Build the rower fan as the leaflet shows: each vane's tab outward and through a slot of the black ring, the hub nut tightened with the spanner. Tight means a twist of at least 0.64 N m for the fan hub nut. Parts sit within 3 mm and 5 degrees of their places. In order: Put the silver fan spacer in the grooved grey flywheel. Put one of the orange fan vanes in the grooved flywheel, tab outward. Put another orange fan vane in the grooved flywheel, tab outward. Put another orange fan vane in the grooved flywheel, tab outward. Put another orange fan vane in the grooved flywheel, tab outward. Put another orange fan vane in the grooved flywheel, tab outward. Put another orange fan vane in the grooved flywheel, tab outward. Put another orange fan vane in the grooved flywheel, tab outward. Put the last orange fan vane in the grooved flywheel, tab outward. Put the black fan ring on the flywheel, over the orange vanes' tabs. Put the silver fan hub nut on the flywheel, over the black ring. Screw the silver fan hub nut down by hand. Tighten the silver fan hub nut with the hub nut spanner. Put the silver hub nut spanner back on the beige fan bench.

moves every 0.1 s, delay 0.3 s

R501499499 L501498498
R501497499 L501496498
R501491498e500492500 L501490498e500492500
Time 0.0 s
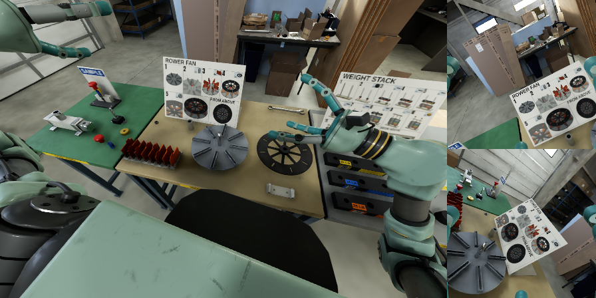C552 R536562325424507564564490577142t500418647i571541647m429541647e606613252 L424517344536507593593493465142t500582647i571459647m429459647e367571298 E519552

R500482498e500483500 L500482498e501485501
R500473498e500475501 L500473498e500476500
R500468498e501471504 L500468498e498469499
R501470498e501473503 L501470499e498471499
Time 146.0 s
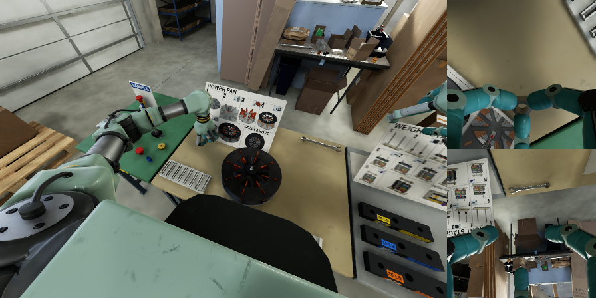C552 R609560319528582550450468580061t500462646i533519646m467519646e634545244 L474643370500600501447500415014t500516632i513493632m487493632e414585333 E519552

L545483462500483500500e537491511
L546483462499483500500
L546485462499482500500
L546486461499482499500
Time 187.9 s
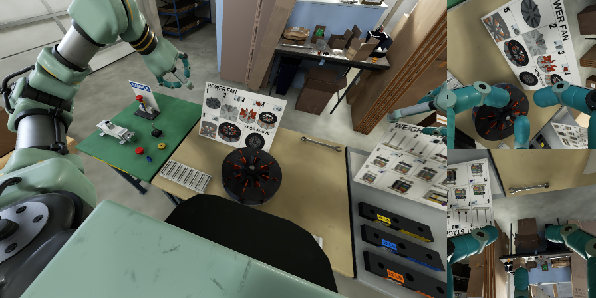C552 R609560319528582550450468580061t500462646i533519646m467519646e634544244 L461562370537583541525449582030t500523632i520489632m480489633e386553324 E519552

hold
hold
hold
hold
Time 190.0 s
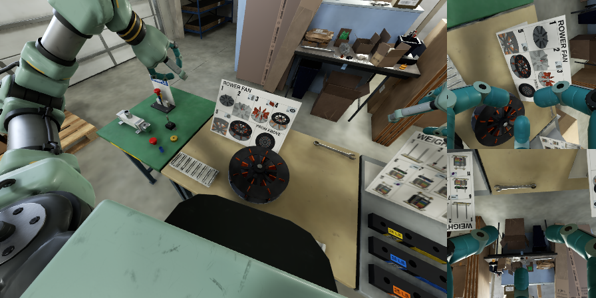C552 R609559319528582550450468580061t500462646i533519646m467519646e634544244 L458559371536582545520446582030t500523632i520488632m480489633e385552322 E519552

B482472580
B480471583
B480470584
B480470585
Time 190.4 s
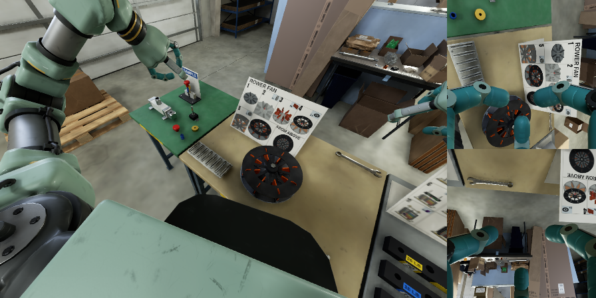C552 R609560319528582550450468580061t500462646i533519646m467519646e635544244 L459559371536582545520446582030t500523632i520488632m480489633e385552322 E519552

B481471584
B481471582
B481472579
B482474576
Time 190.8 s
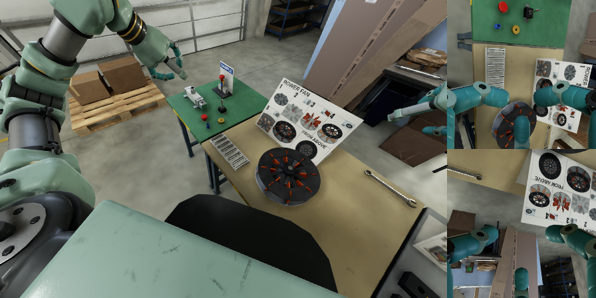C552 R609560319528582550450468580061t500462646i533519646m467519646e634544244 L459559371536582545520446582030t500523632i520488632m480489633e385552323 E519552

B484476570
B485478564
B486480557
B488483549
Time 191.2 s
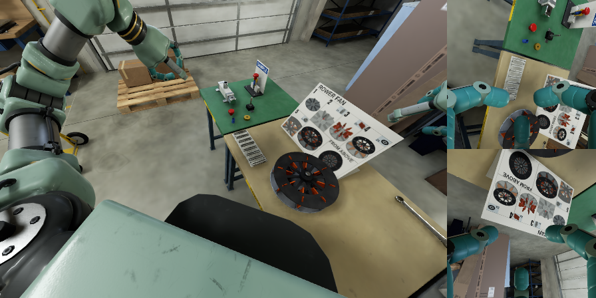C552 R609560319528582550450468580061t500462646i533519646m467519646e634544244 L459559371536582545520446582030t500523632i520488632m480489633e385552323 E519552

B490486540
B492490531
B495493521
B497496511
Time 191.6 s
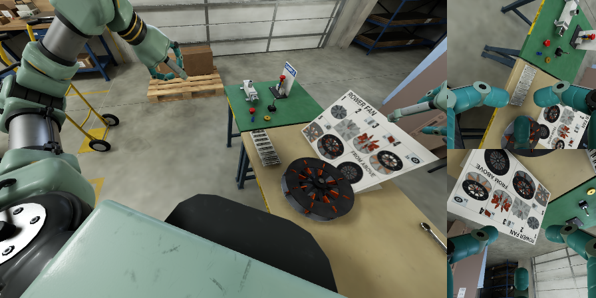C552 R609560320528582550450468580061t500462646i533519646m467519646e634544246 L459559371536582545520446582030t500523632i520488632m480489633e384552321 E519552

hold
hold
hold
hold
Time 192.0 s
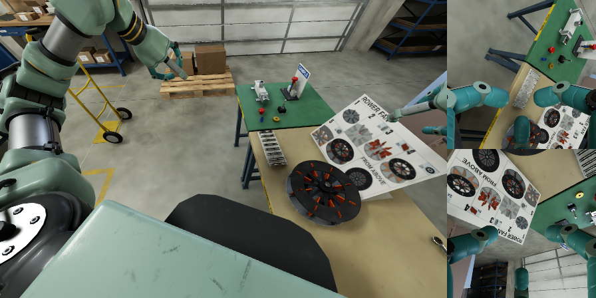C552 R609560320528582550450468580061t500462646i533519646m467519646e634544245 L459559371536582545520446582030t500523632i520488632m480489633e385552323 E519552

hold
R500499498
R500502499 L500502499
R500507499e499510502 L500507499e502509502
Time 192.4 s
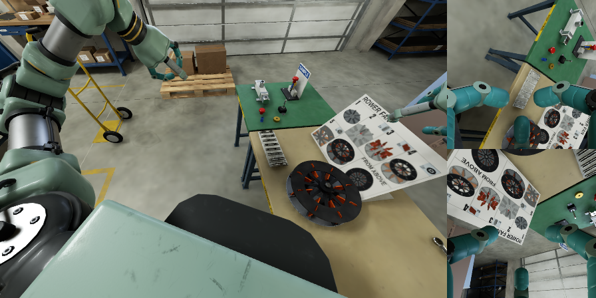C552 R609560319528582550450468580061t500462646i533519646m467519646e634544244 L459559371536582545520446582030t500523632i520488632m480489633e385552322 E519552

R500513499e499516503 L500514499e502516502
R500520499e499523502 L500520499e502523502
R499524499e499526502 L500524499e502526502
R499530498e500531501 L500529499e501530501
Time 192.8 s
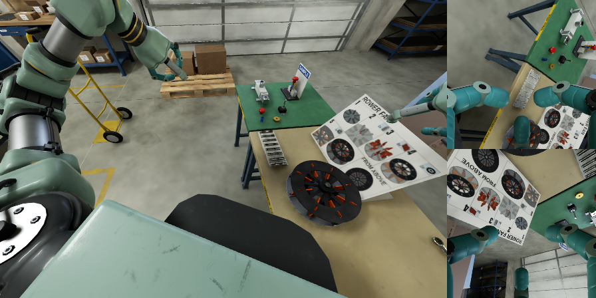C552 R609560319528582550450468580061t500462646i533519646m467519646e634545244 L459560371536582545520446582030t500523632i520488632m480489633e385552322 E519552

R500531498e500532501 L499530498e501531501
R500527499e500529502 L499527499e501529502
R500523499e499526502 L500524499e502526501
R500522499e499525503 L500523499e502525502
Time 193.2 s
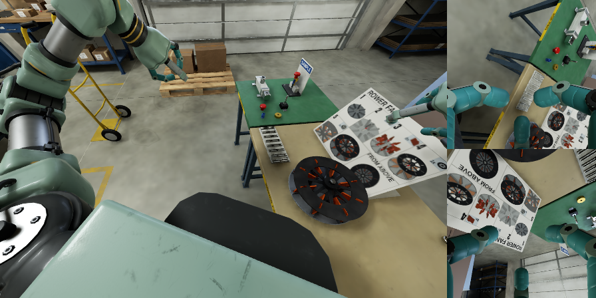C552 R609561319528582550450468580061t500462646i533519646m467519646e634545244 L459561371536582545520446582030t500523632i520488632m480489633e384553322 E519552

R500523498e499526502 L500523498e502526502
R500524499e499527502 L500523498e502526502
R500524499e499527502 L500524499e502526502
R500525499e499528502 L500525499e502527501
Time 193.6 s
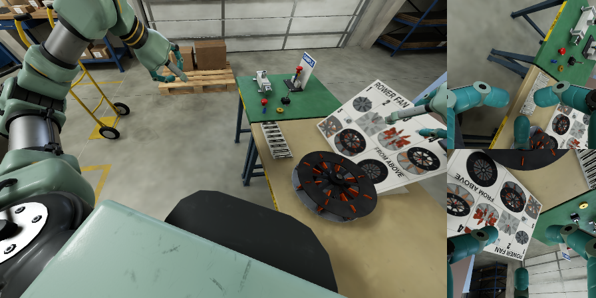C552 R609561319528582550450468580061t500462646i533519646m467519646e634545244 L459561371536582545520446582030t500523632i520488632m480489633e384553322 E519552

R499524499e499527502 L500524499e502527502
R499524499e499527502 L500524499e502527502
R499525499e500527502 L500525499e501527502
R500523498e500526502 L499523499e501525502
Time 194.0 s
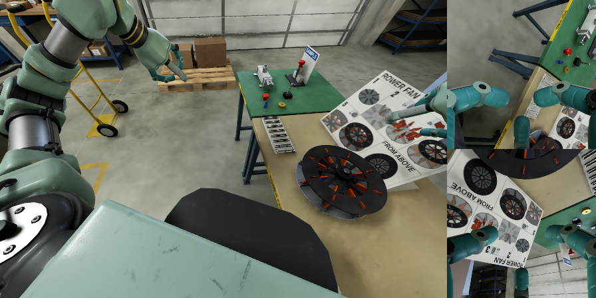C552 R609561319528582550450468580061t500462646i533519646m467519646e634545244 L459561371536582545520446582030t500523632i520488632m480489633e384553322 E519552

R500521498e500524502 L500521498e501523502
R500518498e500521501 L500518498e501520502
R500519499e499522502 L500519498e502522502
R500517499e499522503 L500517499e503522503
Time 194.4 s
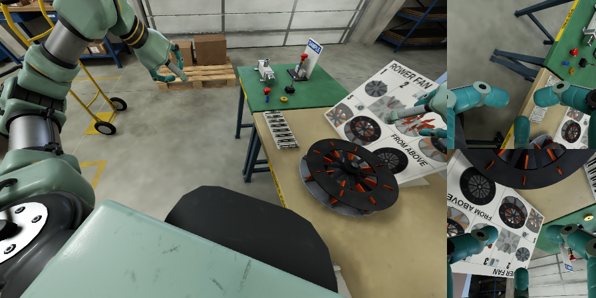C552 R609562319528582550450468580061t500462646i533519646m467519646e634546244 L459561371536582545520446582030t500523632i520488632m480489633e384553322 E519552

R500513499e499518503 L500513499e503518503
R499506499 L500506500e502510502
R499502499 Le501504501
hold
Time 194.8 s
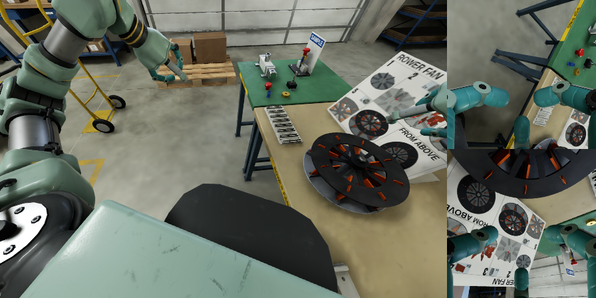C552 R609561319528582550450468580061t500462646i533519646m467519646e634545244 L459560371536582545520446582030t500523632i520488632m480489633e385553323 E519552

hold
hold
hold
hold
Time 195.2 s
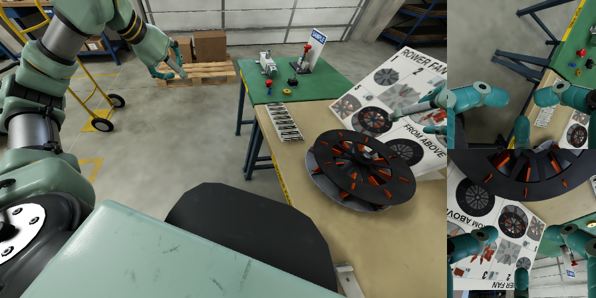C552 R609559319528582550450468580061t500462646i533519646m467519646e634544244 L459559371536582545520446582030t500523632i520488632m480489633e385552323 E519552

E490498
E468495
E436490
E403484
E375479
E355476
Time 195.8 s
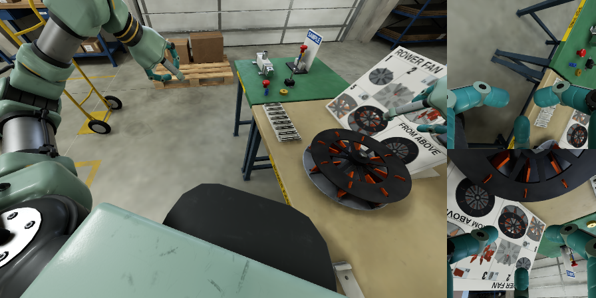C552 R605560324526582551447468579061t500462646i533519646m467519646e633545249 L453559370535582546517446583030t500523632i520488632m480489633e381552318 E517552

E345474
E347475
E361477
E384481
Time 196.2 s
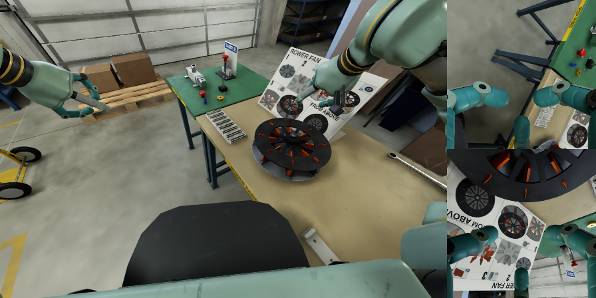C548 R553561363500582557418468547061t500462646i533519646m467519646e611546309 L396561336510582557478446581030t500523632i520488632m480489633e355554258 E491548

L501499499 E417486
E452492
hold
hold
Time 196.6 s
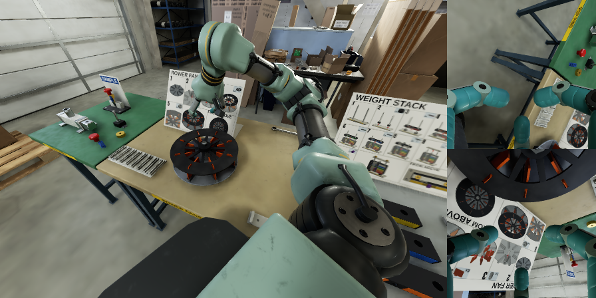C542 R467563371468582547406468491061t500462646i533519646m467519646e546548360 L353563260476582552436446555030t500523632i520488632m480489633e364556173 E456542

hold
hold
hold
hold
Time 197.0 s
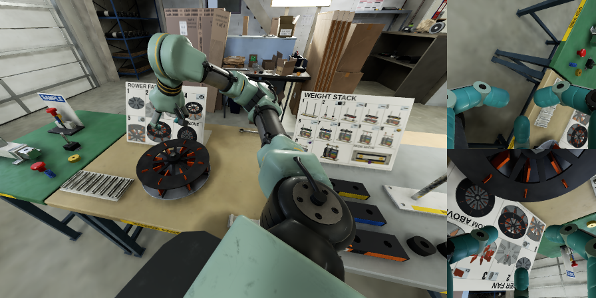C540 R444564365460582541408468476061t500462646i533519646m467519646e524549367 L350564237468582548428446543030t500523632i520488632m480489633e375556152 E446540

Rt500498501
Rt500491503i507504502m493504502
Rt500476505i520512504m480512504
Rt500463501i528516502m472516502
Rt500469498i528516499m473516499
Rt500481496i521512496m479512496
Rt500489497
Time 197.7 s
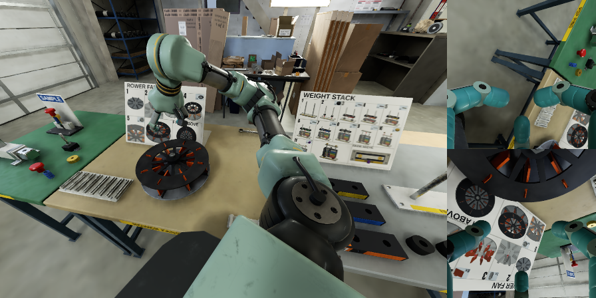C540 R444564365460582541408468476090t500446651i545526650m455526650e523549367 L350564236468582548428446543030t500523632i520488632m480489633e375556151 E446540

hold
hold
hold
R509502505499504499500t500504501i499499501m502499501
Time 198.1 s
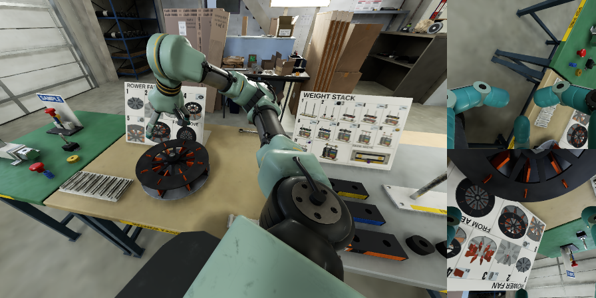C540 R444564365460582541408468476142t500419647i570540647m430540647e523549367 L350564236468582548428446543030t500523632i520488632m480489633e375556151 E446540

R518506510498509498500t500509502i492496503m508496503
R528510517496515497500t500504500i497498500m503498500
R534512521496518497500t500507499i494496499m506496499
R537513524495520497500t500502501i497498501m503498501
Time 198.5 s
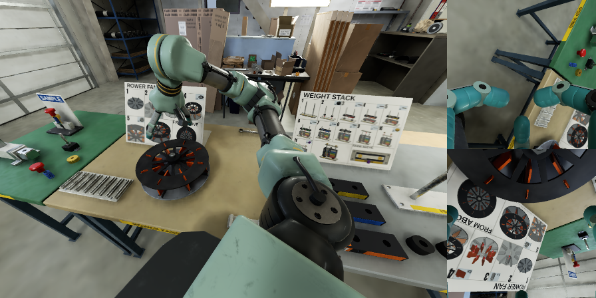C540 R445565366462583542408468478142t500419647i570541647m430540647e524549367 L350564236468582548428446543030t500523632i520488632m480489633e375556151 E446540

R538513524494521497500t500511502i487492503m514492503
R538513524494521497500t500503499i498499499m503499499
R538513524494521497500t500508498i495497498m504498498
R538514524494520498500t500506498i497499497m503499497
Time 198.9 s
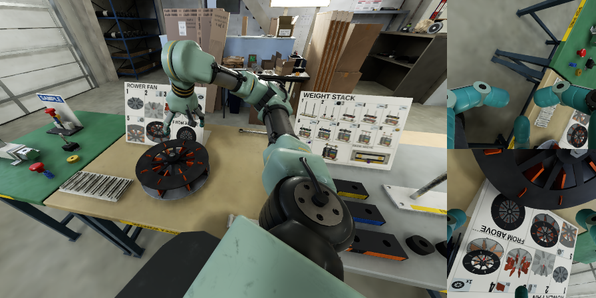C540 R458570374475586544404471502132t500426648i564537648m437536648e533548366 L350564236468582548428446543030t500523632i520488632m480489633e375556151 E446540

R538514524494521498500t500501501i500500499m500499500
R539514524494521499500t500508501i487493501m513492501
R538513524494521499500t500503500i495497500m504497500
R538513524494520500500t500509499i491495499m508496499
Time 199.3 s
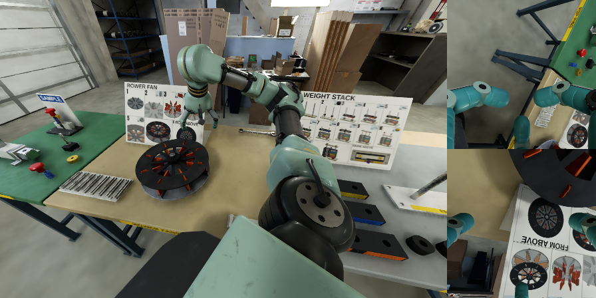C540 R472575383489590541408475529114t500435647i556532647m444533647e542548365 L350564236468582548428446543030t500523632i520488632m480489633e375556151 E446540

R538513524494520500500t500507499i497498499
R539514524494521500500t500508499i497498499m503499499
R539514524494521500500t500507500i496498500m506496500
R538513524494521501500t500507500i496498500m504497500
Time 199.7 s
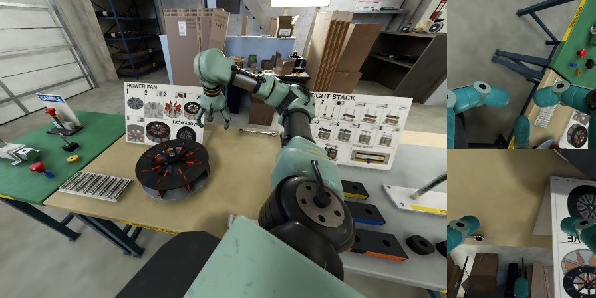C540 R486581392500594535419480554098t500441647i548528647m452528647e551550363 L350564236468582548428446543030t500523632i520488632m480489633e375556151 E446540

R538513525494520502500t500507500i492496500m507496500
R538513525494520502500t500510497i491495497
R539514524494520503500m507496496
R538514524495521503500t500507495i495497496m509495492
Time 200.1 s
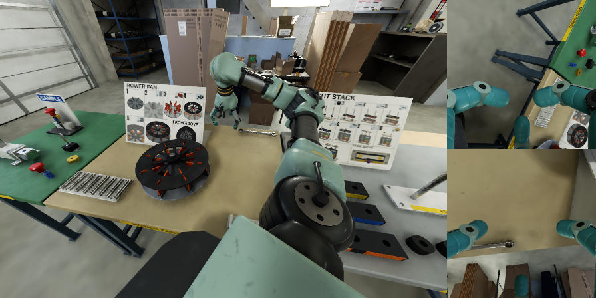C540 R501587401508596526437485576085t500451647i544526647m457525647e557552360 L350564236468582548428446543030t500523632i520488632m480489633e375556151 E446540

R539514524495521503500t500506493i495497494
R538515524496520503500i496497494m504497494
R538515523496520504500t500506493i493496490m504498494
R538515523496520504500t500508494i496498494m504498494
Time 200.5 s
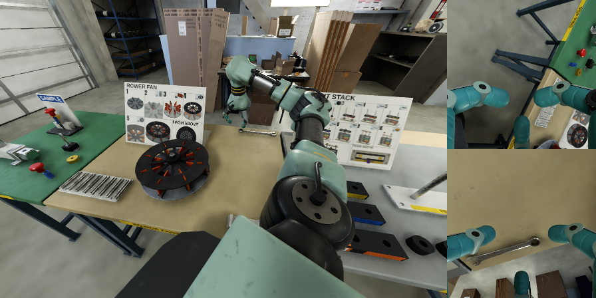C540 R515592410510598516459489591064t500461642i535520643m466520641e562553358 L350564236468582548428446543030t500523632i520488632m480489633e375556151 E446540

R538516523496521505500i496498495m504498495
R538517523496520505500t500499500i497498499m504498498
R537518523497520505500t500497500
R533518520498519505500t500499500
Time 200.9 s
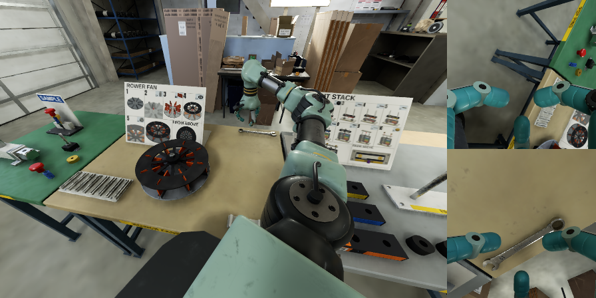C540 R529599419508599507485494599048t500469634i528516634m472517634e563554357 L350564236468582548428446543030t500523632i520488632m480489633e375556151 E446540

R528519517499517504500t500502499m501499500
R520517511499512503500t500501500i497498499m503498499
R512514506500508502500t500503499i494496497m506496497
R505508502t500501500i500500499m499500500
